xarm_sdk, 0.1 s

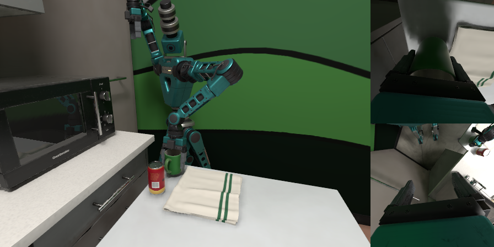R 281 34 1362, 0 0 -100, 0 100 0, 94. L 252 432 796, 16 13 -98, -64 76 0, 82. Camera 573 1191 1259, -43 -85 -31, -89 45 0
right.set_servo_cartesian([281.3, 34.2, 1362.1, 180.0, 0.0, -180.0])
right.set_gripper_position(850)
left.set_servo_cartesian([251.9, 432.1, 796.4, -180.0, 11.9, -139.9])
left.set_gripper_position(742)

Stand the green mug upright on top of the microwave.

right.set_servo_cartesian([281.3, 34.1, 1362.1, 179.9, 0.0, -180.0])
left.set_servo_cartesian([252.5, 431.9, 808.5, -179.9, 11.8, -139.9])
left.set_gripper_position(652)
